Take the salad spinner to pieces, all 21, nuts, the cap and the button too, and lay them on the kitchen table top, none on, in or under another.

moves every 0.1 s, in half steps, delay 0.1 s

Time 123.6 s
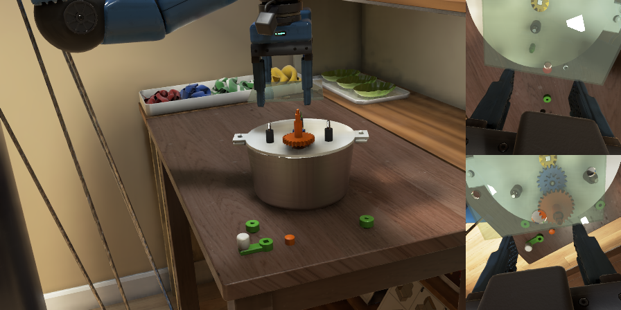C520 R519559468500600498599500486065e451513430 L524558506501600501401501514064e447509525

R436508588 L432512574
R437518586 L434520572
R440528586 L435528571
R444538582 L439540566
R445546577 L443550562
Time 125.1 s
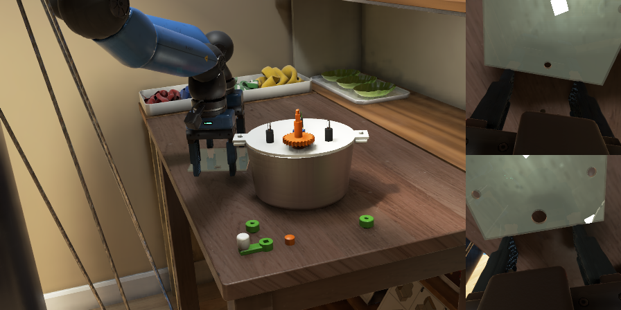C520 R488608507499600498599501486065e456511445 L493608544501600501401501514065e422513532

R502506510 L498510496
L498504496
R502498504 L497502500
R501498499 L499500507
R500492492 L499492510
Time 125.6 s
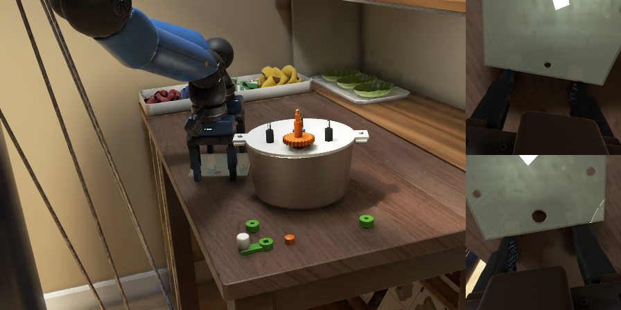C520 R488609507500600500599500487065e456511445 L493609545501600500401501514064e423513532

R498486487 L502486510
R498488493 L500490506
L499496501
hold
hold
hold
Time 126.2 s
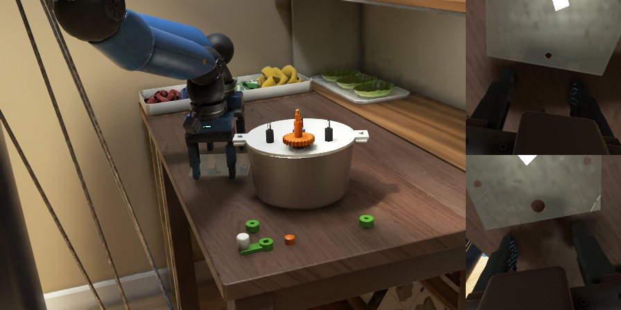C520 R488607505500600500599500487065e454512442 L493607546501600500401501514064e423513532

hold
R500492500
R501478499500500500465
R503444497
R505412494
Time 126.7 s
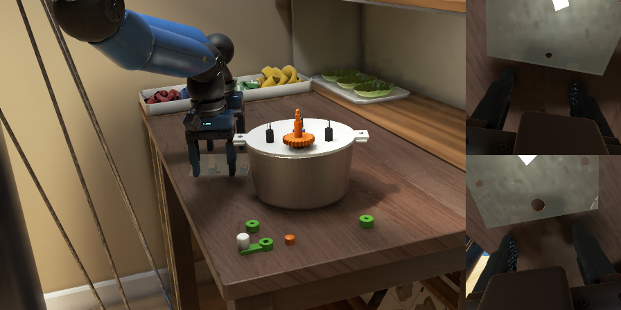C520 R488603505500600500599500487065e453512439 L493607546501600500401501514064e423513532

R512392487
R522384476
R537390463
R550398451
R562414438
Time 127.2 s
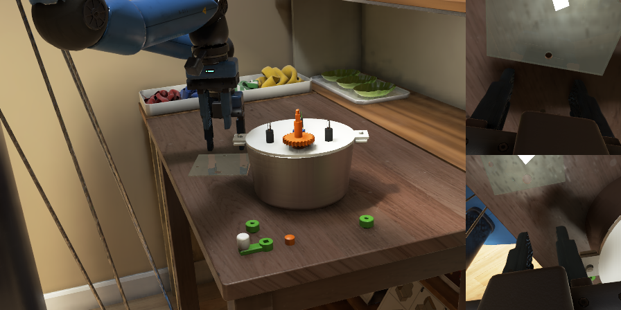C520 R495573498500600501599500487030e449513432 L493607546501600500401501514064e423513532

R575432427
R583450419
R587466414
R587482414
R583492419
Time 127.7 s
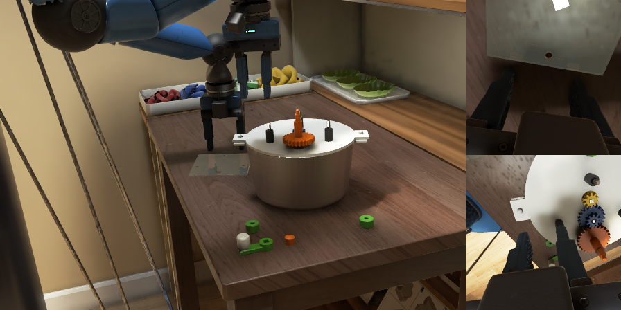C520 R516558477500600501599500487030e453513431 L493607546501600500401501514064e423513532

R563506441
R538516464
R516512482
hold
R500500500
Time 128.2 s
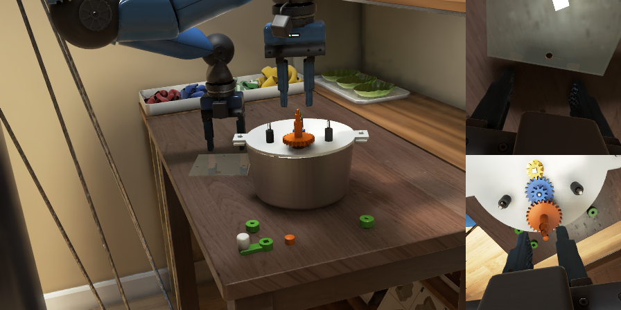C520 R528560465500600500599500487030e456513432 L493607546501600500401501514064e423513532

hold
R500502500
R501514501
R501530501
R500542500
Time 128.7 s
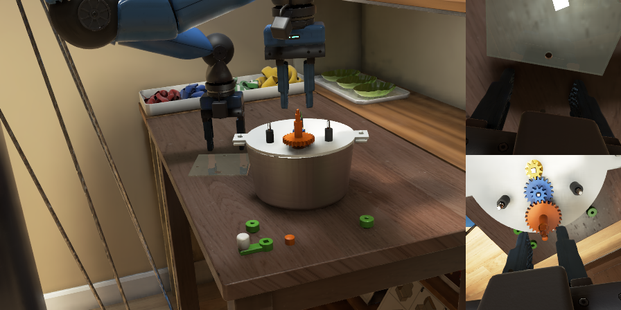C520 R528562466500600500599500487030e456513432 L493607546501600500401501514064e423513532

R499550499
R499540499
R500522500
R500508500
hold
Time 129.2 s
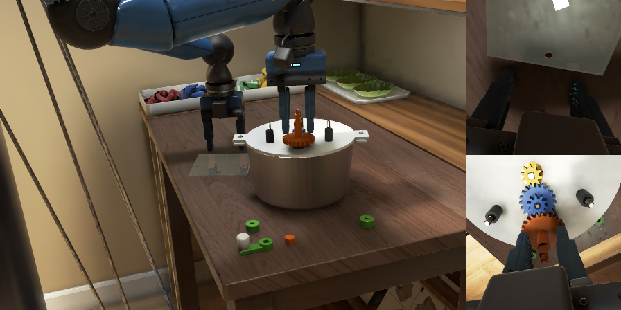C520 R528572466500600500599500487030e455513432 L493607546501600500401501514064e423513532

hold
R500500500500500500470
hold
hold
hold
hold
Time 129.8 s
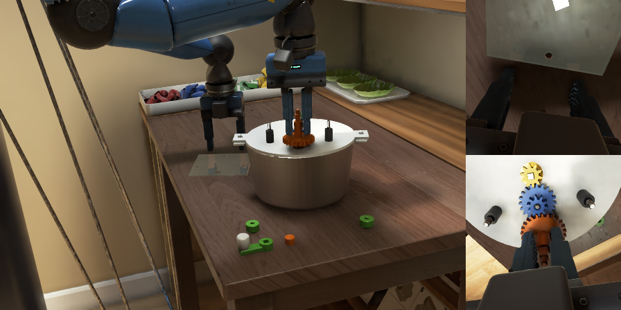C520 R528572466500600500599500487013e455513432 L493607546501600500401501514064e423513532

hold
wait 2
R500488500
R500480500
R500482500
R499486501
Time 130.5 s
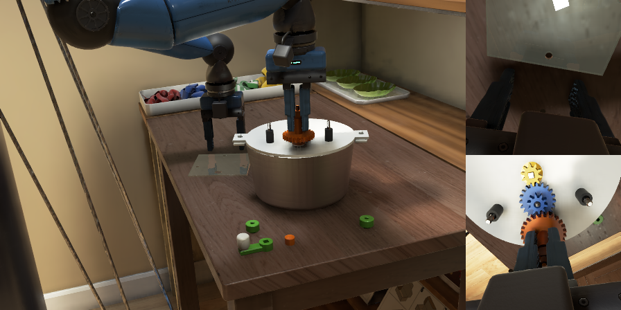C520 R528569466500600500599500487013e455513432 L493607546501600500401501514064e423513532

R497492500
R494496497
R491498498
R489496498
R489482498
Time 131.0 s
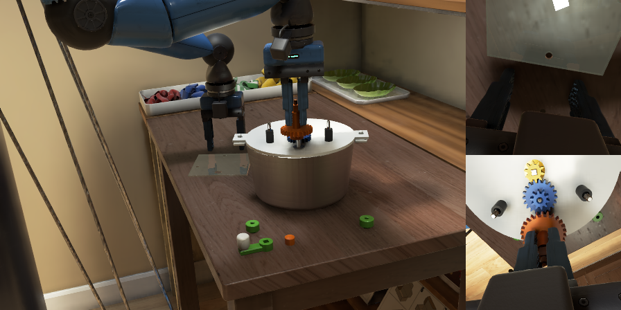C520 R527568465500600500599500487013e454513431 L493607546501600500401501514064e423513532

R487466496
R471460493
R456464489
R451478488
R458492489
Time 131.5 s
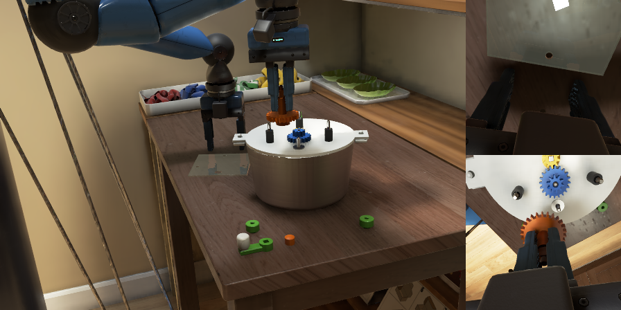C520 R519559463500600500599500487013e447513428 L493607546501600500401501514064e423513532

R477500492
hold
R500500500
hold
R501500499 L500498500
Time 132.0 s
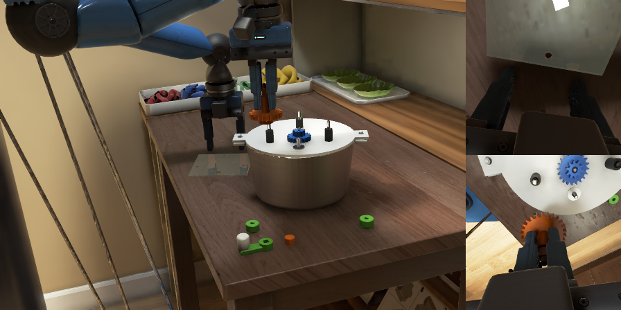C520 R514559462500600500599500487013e444513426 L493607546501600500401501514064e423513532

R514500485500496500500 L500490500
R530504468500490500500 L499478499500500500469
R551522444500484500500 L503446494
R568544426499478499500 L508414486
R564574431499476499500 L517398467
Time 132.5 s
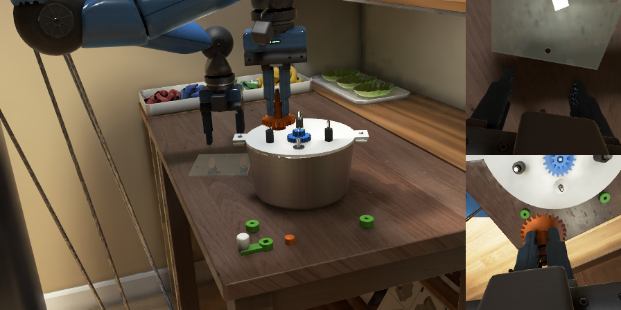C520 R523563453500600500600500496013e449513428 L494598545501600500401501514059e418513532

R550600446500474497500 L526394448
R532616465500474497500 L537406428
R519620479499474499500 L544422413
R511608488499478499500 L550440402
R504586496500482497500 L555454393
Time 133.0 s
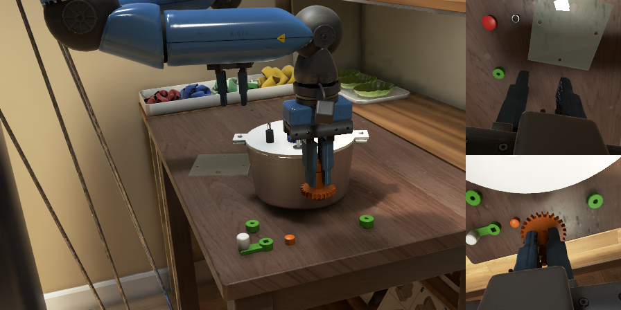C520 R533592441499600500598501521013e458512429 L503573527501600501401501514033e424513531

R500554500 L558466387
R500526500 L558474387
R500508500 L556482386
L557488384
R497500500 L558494387
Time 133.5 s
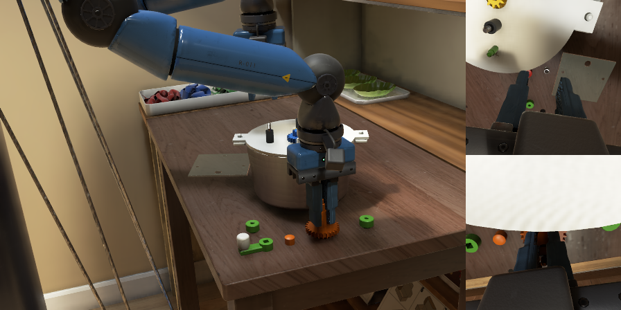C520 R534602441501600500597499526013e461512430 L518566496500600501401500514033e445509522

L554500394
L541508420
L525514452
L510510477
hold
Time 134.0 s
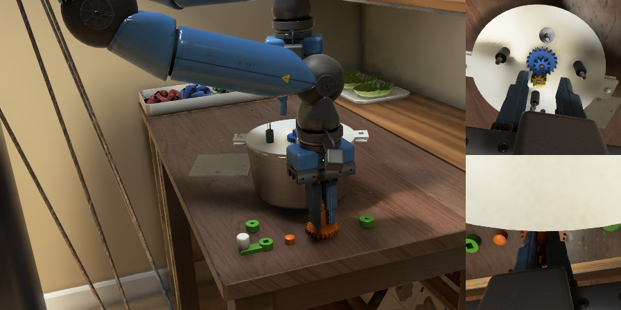C520 R534603441500600500597500526013e461512430 L529567475500600501401500514033e458502511

hold
hold
R500500500500498500517 L500508500
L500518500
L500528500
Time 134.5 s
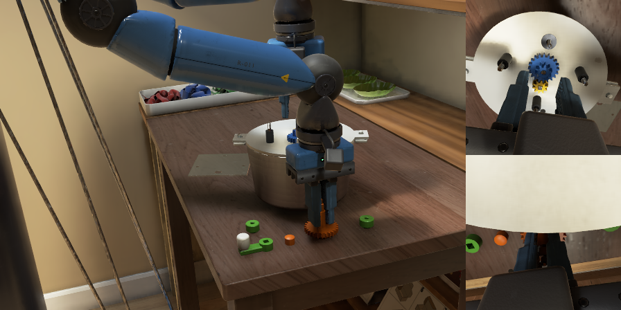C520 R534603441501600500596499527013e461512430 L529569475501600500401501514033e458502511

L500534500
L500530500
L500520500
hold
hold
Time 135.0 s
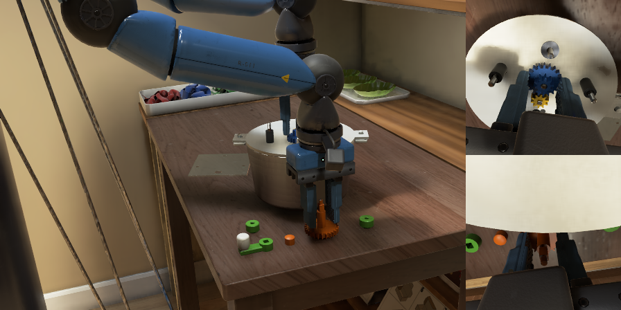C520 R534603441501600500596499527030e461512430 L529576475500600500401500514033e460501511

L497500500500500500466
hold
L500500500
hold
hold
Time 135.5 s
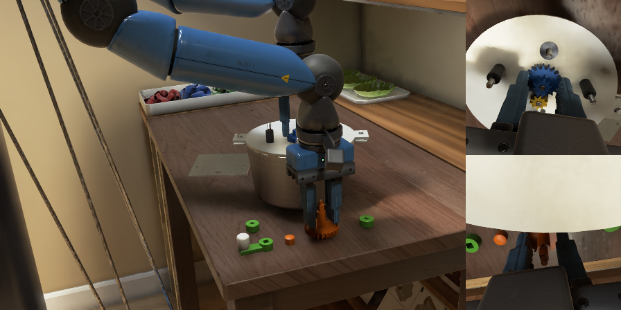C520 R534603441501600500596499527030e461512430 L529576475500600500401500514027e459501511

hold
hold
hold
L500488500
L500478500
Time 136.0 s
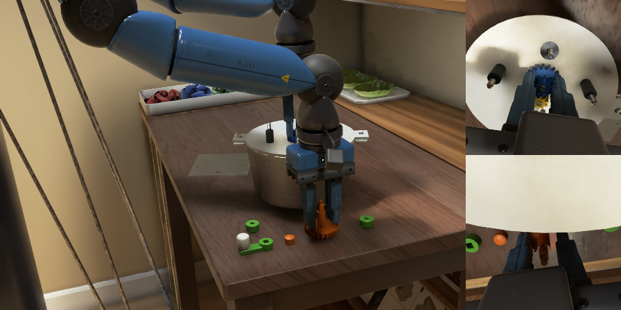C520 R534603441500600500596500527030e461512430 L529575475500600500401500514021e459501511

L500480500
L500486500
L496492499
L493496499
L491498498
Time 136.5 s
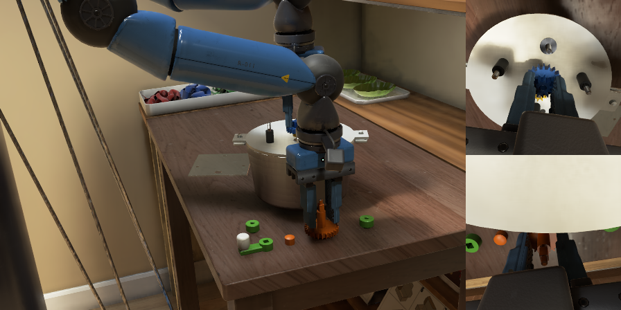C520 R534603441500600500596500527030e461512430 L529572474501600500401501513021e458502511

L489494498
L481474497
L476454494
L461460489
L453476486
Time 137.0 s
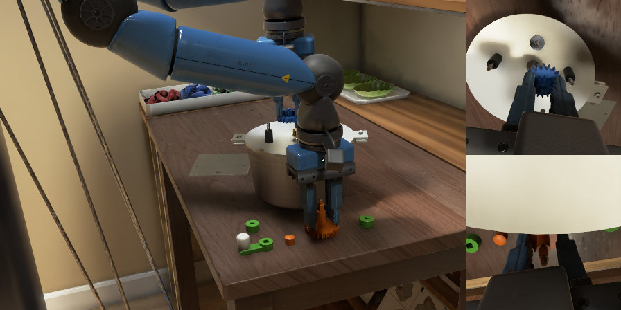C520 R534603441500600500596500527030e461512430 L522564473501600500401501514021e453505513

L467490491
hold
L500500500
hold
L500500503
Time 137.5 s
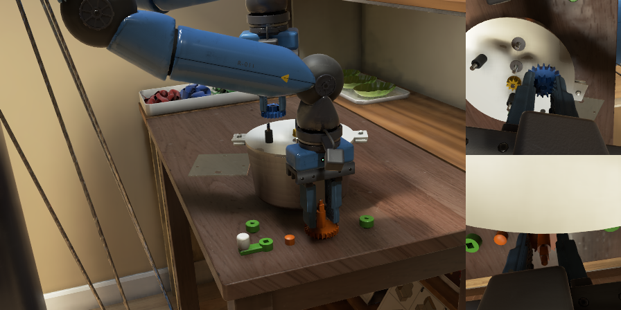C520 R534603441500600500596500527030e461512430 L518563472500600500401500514021e450506513

L499500521500498500500
L499500545500494500500
L501502579500488500500
R500498500 L502506610500486500500
R501488501 L502514624500484500500
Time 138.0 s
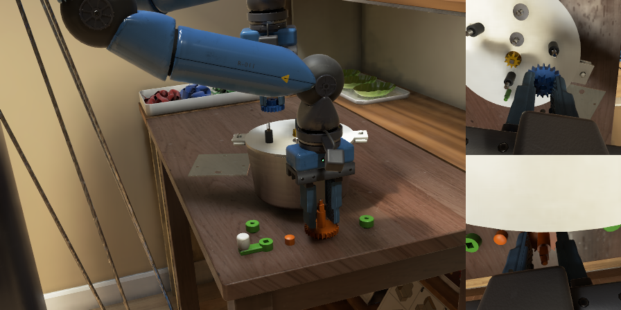C520 R534603441501600500596499527030e461512430 L519564489500600500400500506021e445509521

R500476503 L501522626501482501500
R500454500 L501536620501482501500
R500432500500504500500 L502550616501482499500
R503408511500514500500 L502568605501482499500
R507392528500526500500 L501586591501482499500
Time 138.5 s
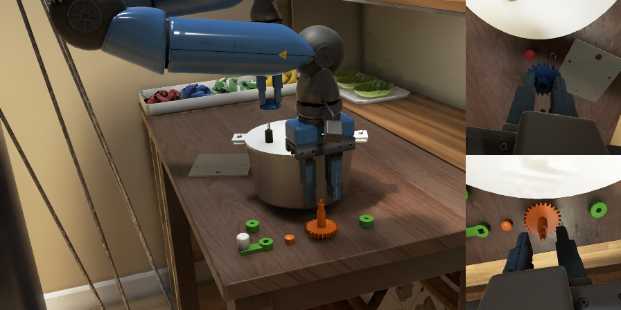C520 R534587442501600500597499522030e456513429 L519576522500600499401500488021e440511530

R514400556500532503500 L500602571503482500500
R522420583500532503500 L502612551503484500500
R530450601500532500500 L504602528501486499500
R530474606500530500500 L502582513501488499500
R522488583501522501500 L500552503
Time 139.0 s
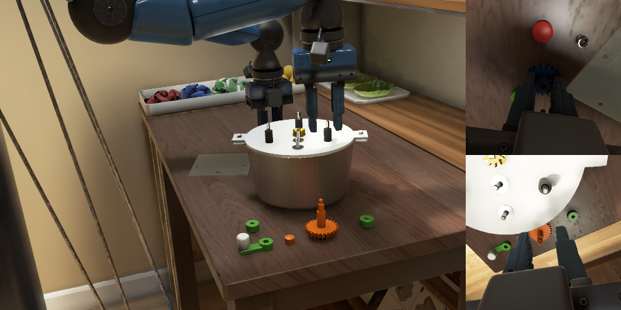C520 R540568465501600499600499493030e465511435 L519603534499600500403499474021e448508532

R512496552501514501500 L500526500
R504498525501508501500 L500508497499500499500
hold
R501500501
hold
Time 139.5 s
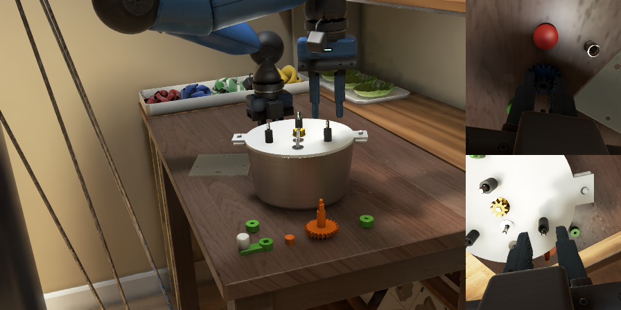C520 R542568472500600500599500486030e469510438 L520606534500600500404500473021e451508532

hold
hold
L500500500500500500500
hold
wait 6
R499510499 L500500500500500500515
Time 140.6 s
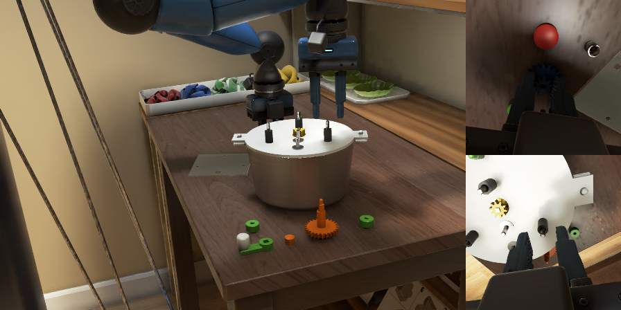C520 R542568472500600500599500486030e469510438 L520606534500600500404500473021e450508532

R499522499 L500500500500500500513
R499534499
R500540500
R500532500
R500520500
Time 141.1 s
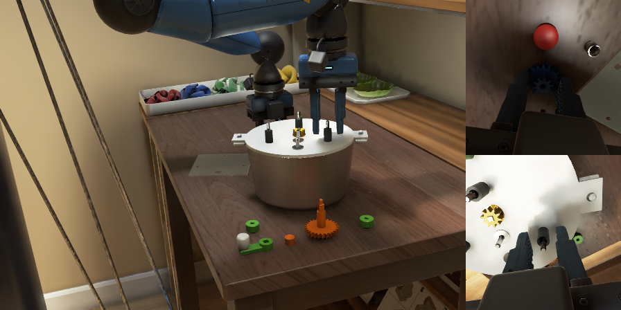C520 R542576472500600500599500486030e470510438 L520606534500600500404500473034e450508532

R499510499
hold
hold
R500500500500500497470
hold
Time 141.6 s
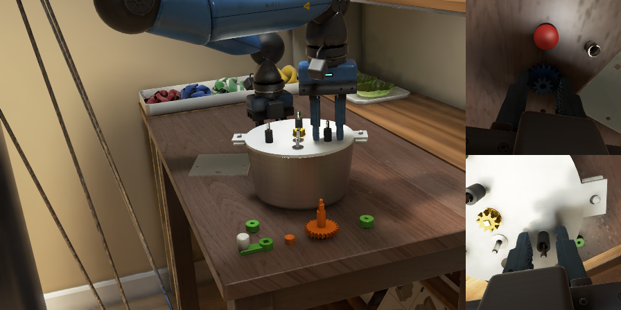C520 R542578472501600500599499486030e469510438 L520606534500600500404500473034e451508532

R500498500500500500500
hold
hold
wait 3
R499482501
R499464501
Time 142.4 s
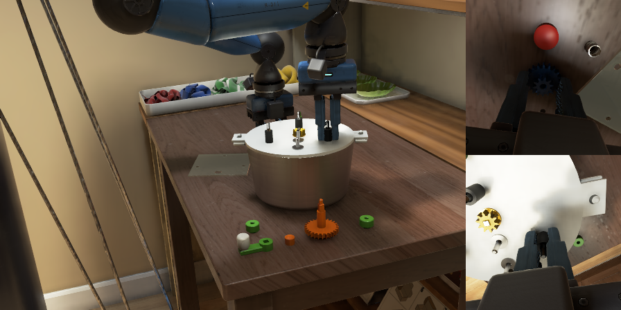C520 R542577472501600500599499486013e469510438 L520606534500600500404500473034e450508532

R500450500
R503446494500498500500 L500498500
R509456470499492501500 L499490499
R516472441499488501500 L497474497
R523498416500484500500 L498438493500506500500
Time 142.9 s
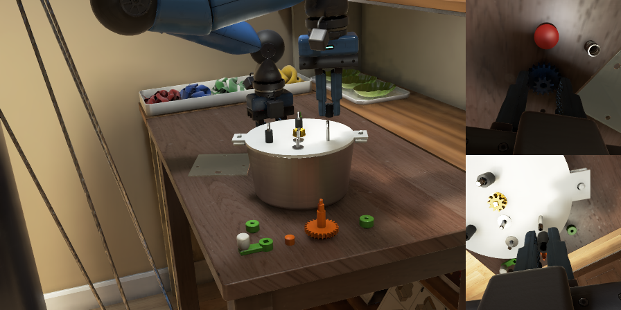C520 R543565467500600500599500490013e469510436 L519604534500600500404500473034e448508532

R527522403500480500500 L504404484500514500500
R526548407500480500500 L507388466500520500500
R523568418500480500500 L511386447500522500500
R517586437499480499500 L515402424500520503500
R514598453499480499500 L521420403500520503500
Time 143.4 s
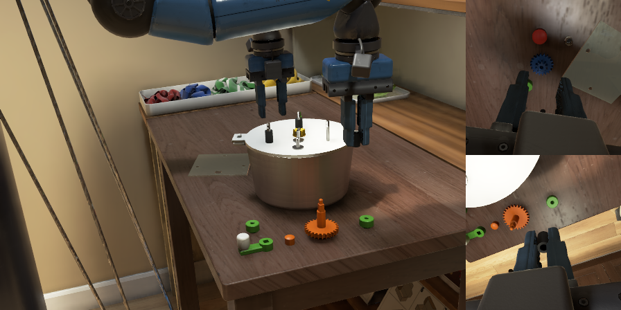C520 R550576443500600501600500508013e472510431 L521577525501600500401501488034e442510530

R510606468499480499500 L523442386500522500500
R506604481500482497500 L526462377499520501500
R502588489500484497500 L526478374499520501500
R501568496499488499500 L525490379500520500500
R500544500499494499500 L517504410500514500500
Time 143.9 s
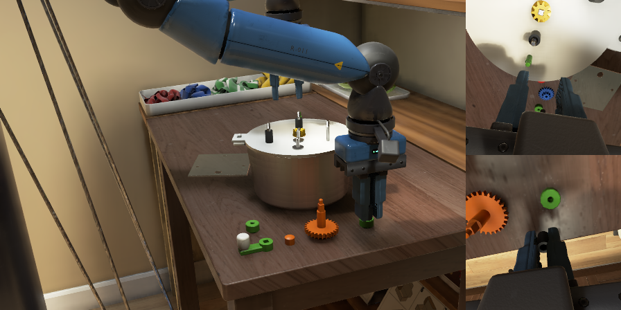C520 R552603436500600500597500525013e483506431 L528565492500600501400500508034e454505518

R499524501 L511514447497508500500
L503512476497506500500
R500500503
hold
hold
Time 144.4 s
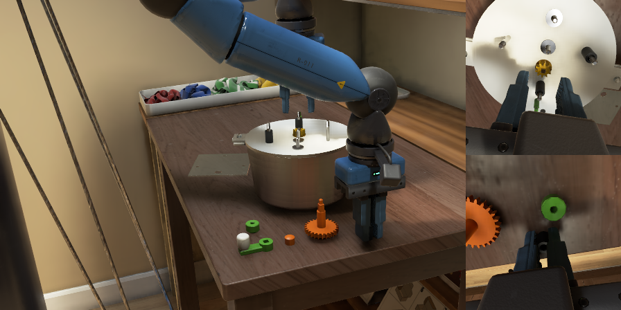C520 R552608437500600500596500526013e485505431 L530567482500600500401500514034e457503515

R499500499500500500515 L500512500
L500526500
L500536500
L499542501
L499534501
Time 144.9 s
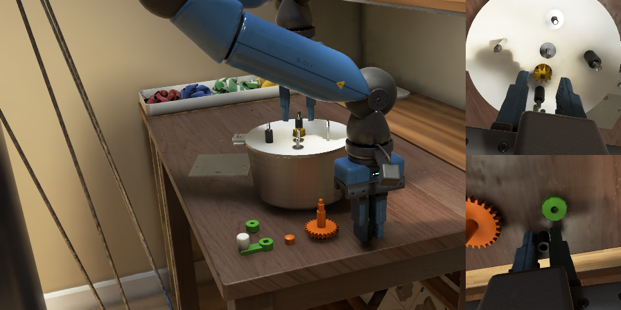C520 R551608436501600500596500526028e485505431 L530574482500600500401500514034e458503514

L500522500
hold
L500502500
hold
L500500500500498500466
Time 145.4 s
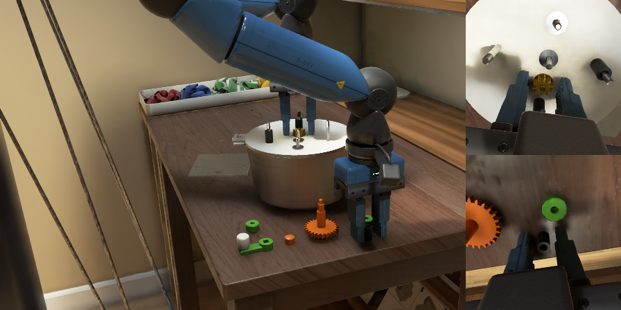C520 R551608436500600500596500526028e485505431 L530578482500600500401500514034e459502514

L500498500
hold
hold
hold
hold
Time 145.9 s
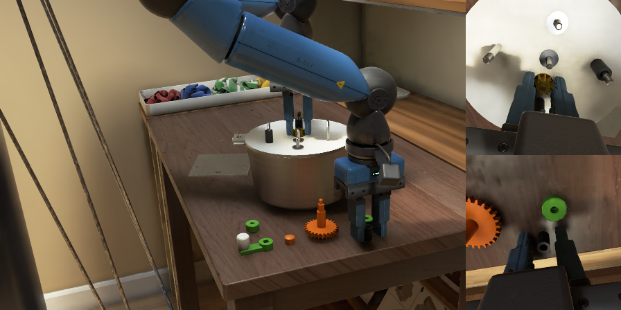C520 R551608436500600500596500526028e485505431 L530578482500600500401500513021e459502514

hold
hold
L500480500
L499456501
L496434516500496500500
L492422536500492500500
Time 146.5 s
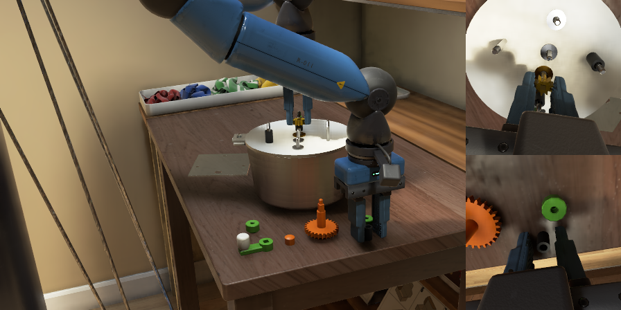C520 R551608436500600500596500526028e485505431 L530569483500600500401500512021e456504515

L487430570500490500500
L483450604501488501500
L481476621501486501500
R501496501 L480496625501488501500
R501480501 L480510628501488501500
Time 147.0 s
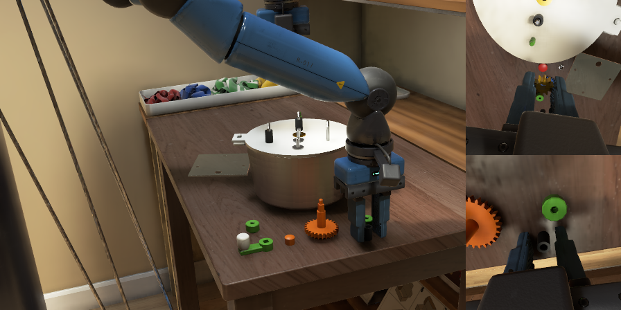C520 R552608437501600500596500526028e485505431 L525558510501600499400501501021e447509526

R499458501 L480518625501486501500
R493428505500506500500 L481526618501488501500
R488406510500514500500 L482534611500488500500
R476398524501518501500 L482550608501488499500
R462398541501520501500 L482568606503488500500
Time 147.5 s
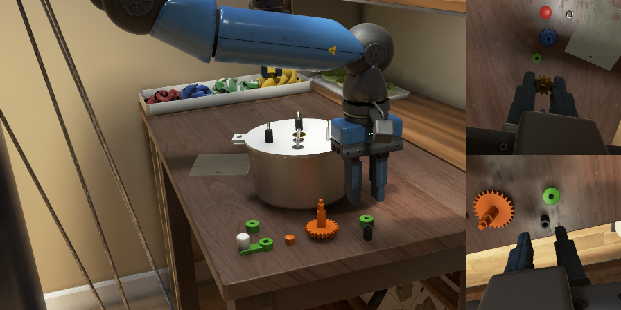C520 R549587439501600500598499518028e471510430 L521566543500600499401500489021e441510534

R446414559499522501500 L486586593503488500500
R434432572499522501500 L488598578501486499500
R424450582501520501500 L491610560501486499500
R419466586501520501500 L495618541501488499500
R417482587501520501500 L497606524501490499500
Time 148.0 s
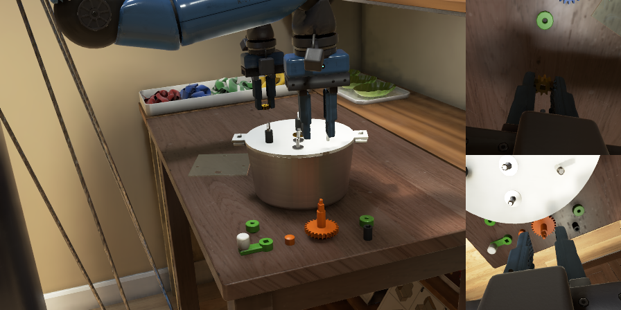C520 R530569460501600500600499498028e455513431 L518595562500600499403500477021e446509540

R422492585501520501500 L496588510501490499500
R436496566500516503500 L497558503
R458500543501510501500 L499530501
R478500524 L500512500
L500504500
